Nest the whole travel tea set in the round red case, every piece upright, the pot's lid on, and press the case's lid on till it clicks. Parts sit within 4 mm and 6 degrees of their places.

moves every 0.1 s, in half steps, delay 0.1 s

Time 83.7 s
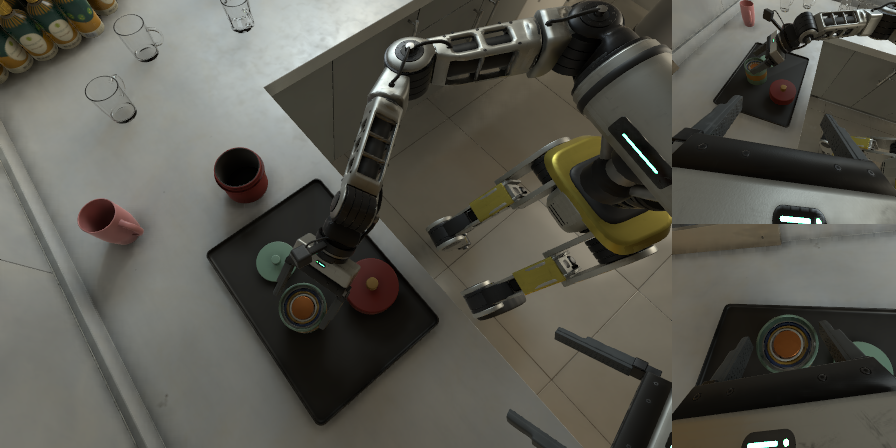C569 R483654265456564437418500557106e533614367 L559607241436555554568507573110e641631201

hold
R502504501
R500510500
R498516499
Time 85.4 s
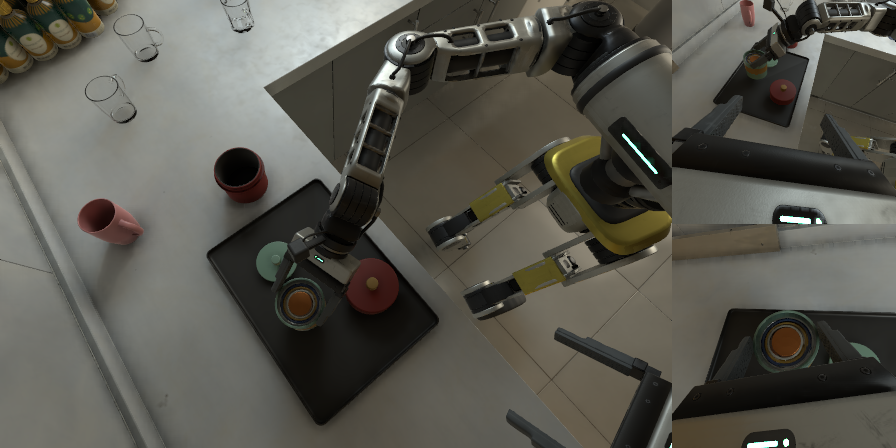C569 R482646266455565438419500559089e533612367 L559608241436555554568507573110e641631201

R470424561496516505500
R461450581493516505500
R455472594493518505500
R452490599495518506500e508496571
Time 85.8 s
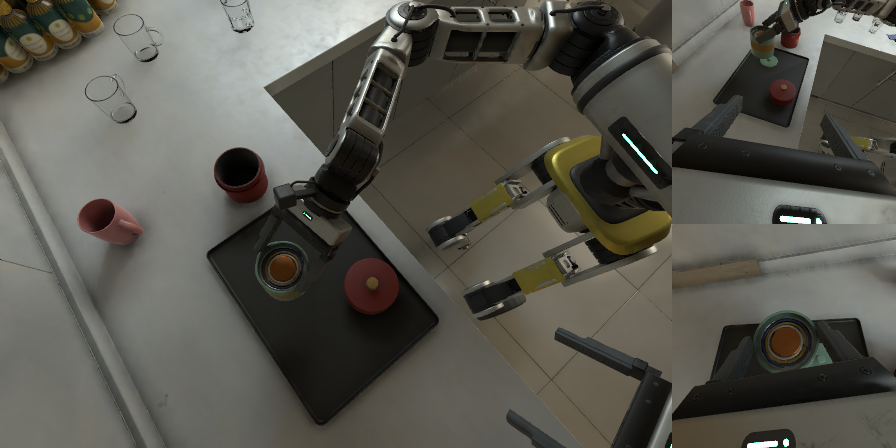C569 R475632281446561442427500569089e532606377 L559608241436555554568507573110e641631201

R452494599495518506500
R454496600495520506500
R456498596495520506500
R460498587495518506500
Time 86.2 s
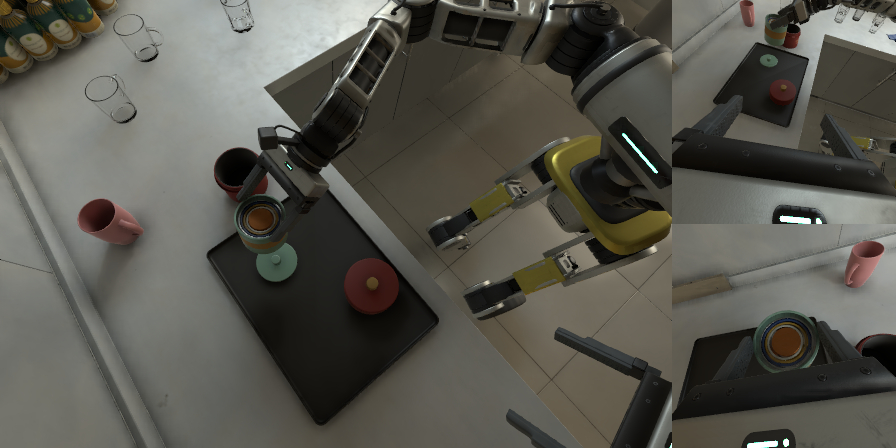C569 R464631303435556449438500579089e535606393 L559608241436555554568507573110e641631201

R463498576496516505500
R472498558498512504500
R482496538498508504500
R493494519498504504500
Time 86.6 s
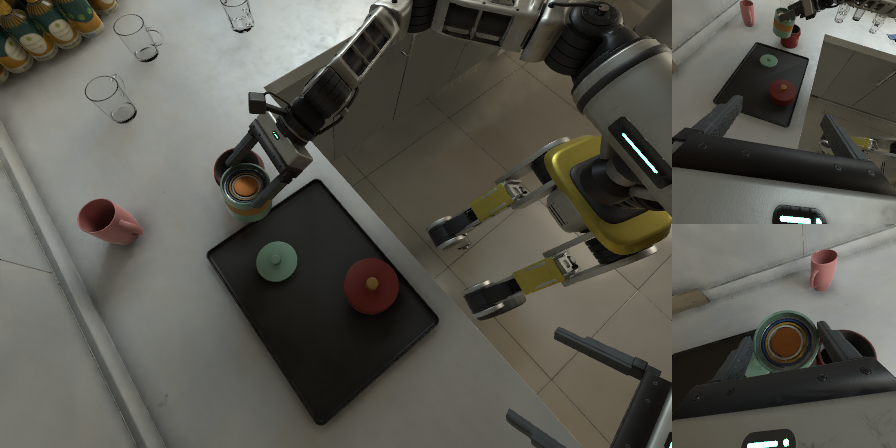C569 R457632318428553455447500585089e538608401 L559608241436555554568507573110e641631201

R499496506
hold
hold
R495496515
R486498533
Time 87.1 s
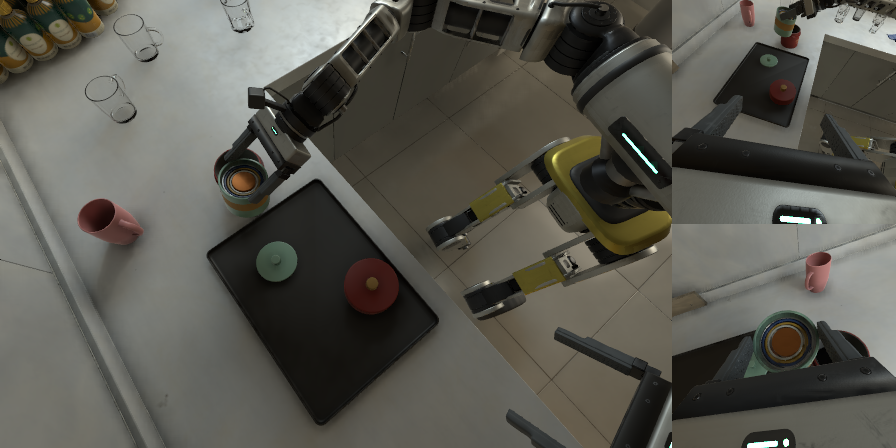C569 R456632320427552456448500585089e538608402 L559608241436555554568507573110e641631201

R478500549e509490522
R475500552e511490523
R472500558
R474504558
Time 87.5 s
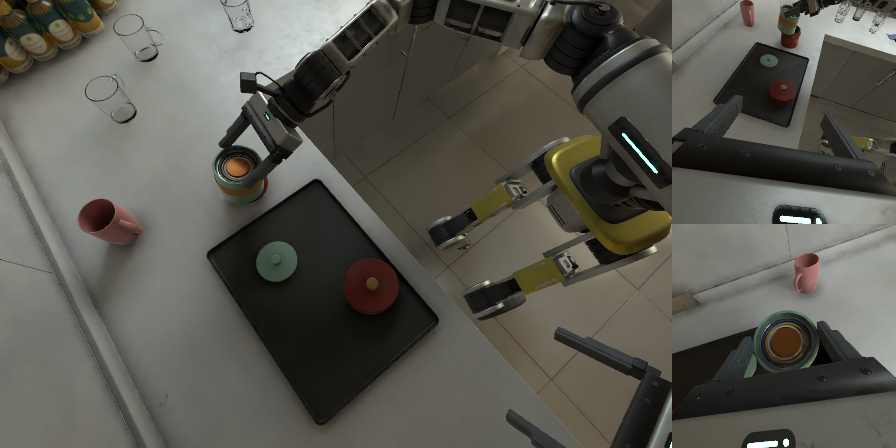C569 R452632329427552456448500585089e540607407 L559608241436555554568507573110e641631201

R477504551
R482500538
R491502518
R501506507
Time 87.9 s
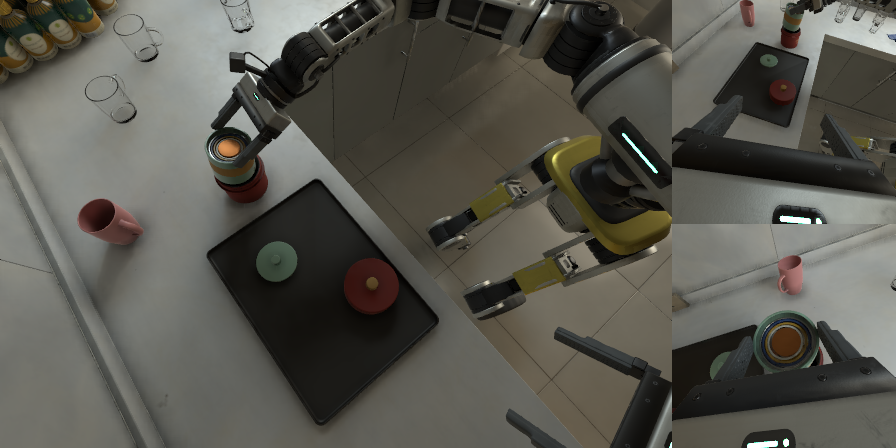C569 R446634340427552456448500585089e542608410 L559608241436555554568507573110e641631201

R505510503
R505512503
R505516503
R505516503500500500500
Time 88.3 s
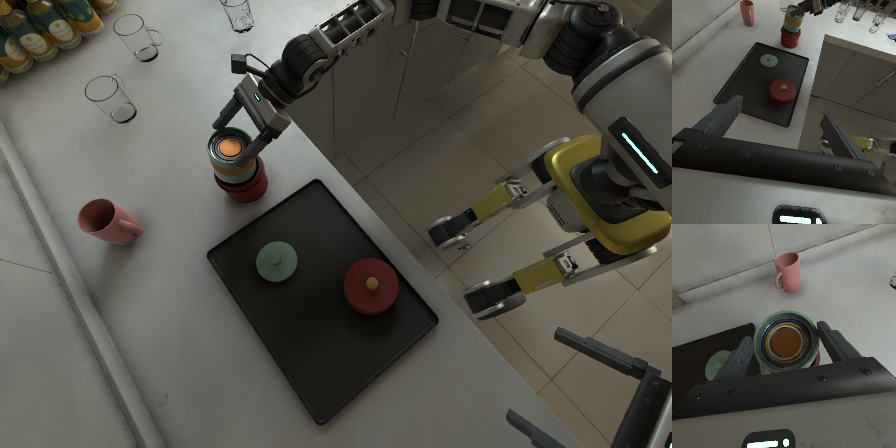C569 R447637341427552456448500585089e543609411 L559608241436555554568507573110e641631201

R500516500503500493500
R494516495509500486500
R491524491510500485500
R490534493509500486500
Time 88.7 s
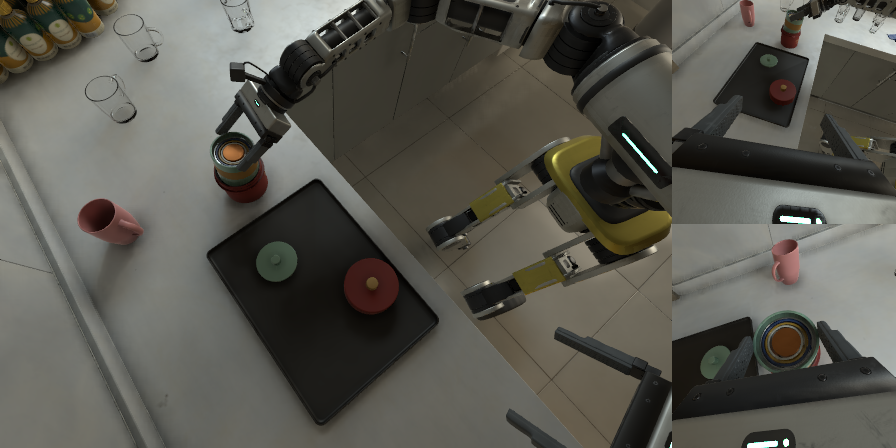C569 R446641341431558458448500585089e542609409 L559608241436555554568507573110e641631201

R494538499506500492500
R498534499
R502524501
R502514501
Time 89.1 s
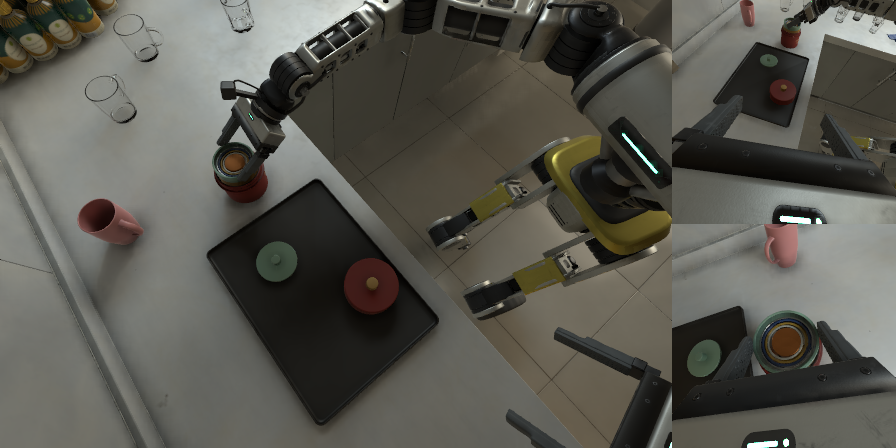C569 R445650340435565461448500585089e539611404 L559608241436555554568507573110e641631201

R502504501
hold
hold
hold
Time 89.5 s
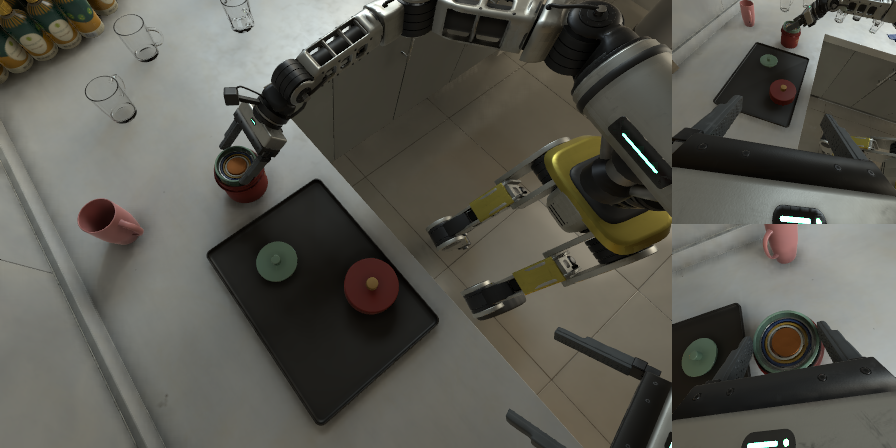C569 R445652340435565461448500585089e539612404 L559608241436555554568507573110e641631201

hold
hold
R500494500
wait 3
R501498498
R501504498500500500515
R501504498
hold
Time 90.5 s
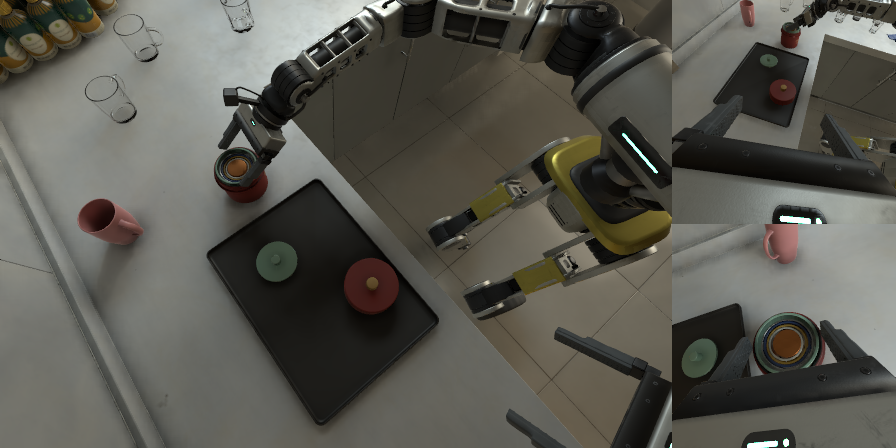C569 R445652340435565460448500585104e539612403 L559608241436555554568507573110e641631201

hold
R500502500
R502490496500498500500
R507478486500494500500
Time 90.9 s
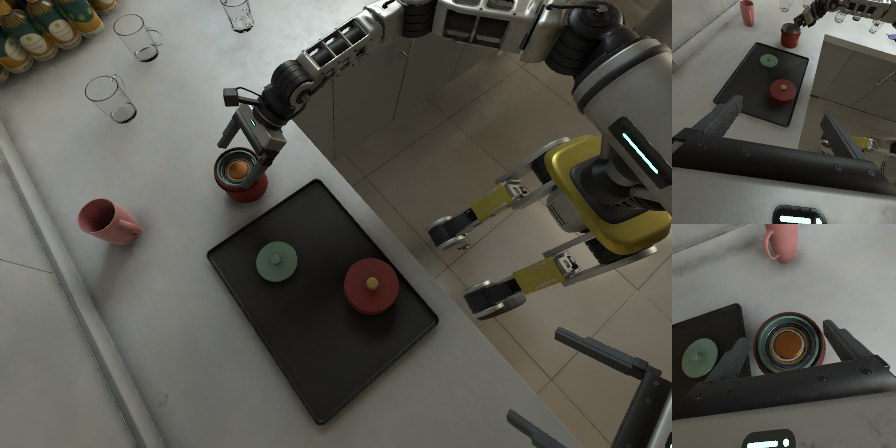C569 R445652339435565460448500585104e539612403 L559608241436555554568507573110e641631201

R517482461500492500500
R526496437500490500460
R534506421501490498460
R537510415501490498460e490496471
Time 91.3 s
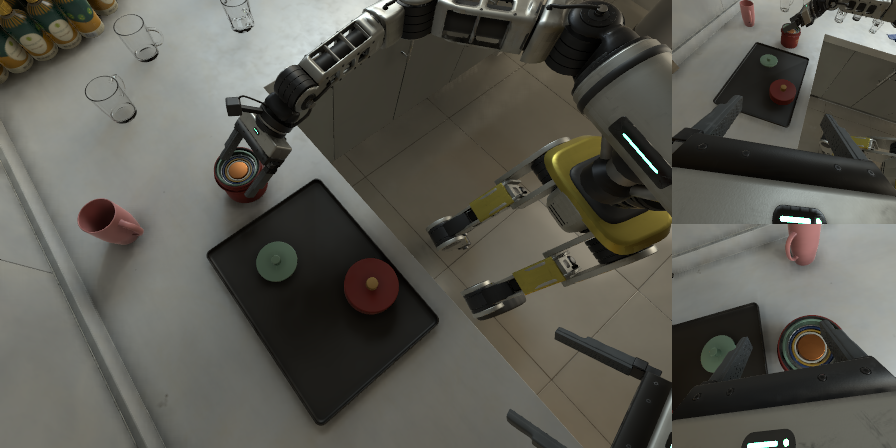C569 R449649329438565456442500582080e538611401 L559608241436555554568507573110e641631201

R537510411500490500479
R537512409500490500500
R540516408500488500500
R538518412500490500500
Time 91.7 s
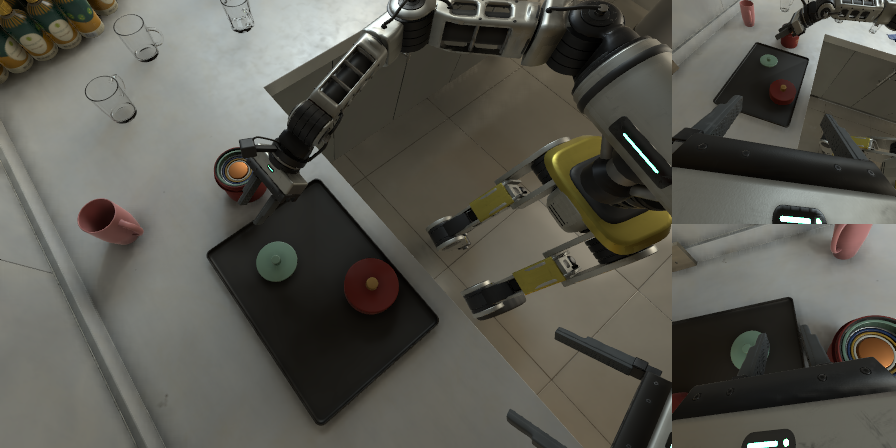C569 R458652309442565452436500577044e535612393 L559608241436555554568507573110e641631201

R534518421498492499500
R529520432498492499500
R519522451500494500500
R512522470
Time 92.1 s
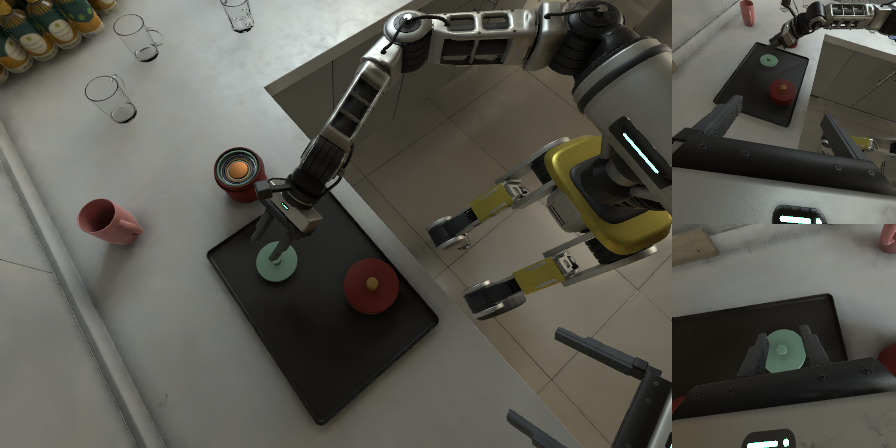C569 R465656293445565448431500572044e534614383 L559608241436555554568507573110e641631201

R506512487500498500500
hold
hold
hold
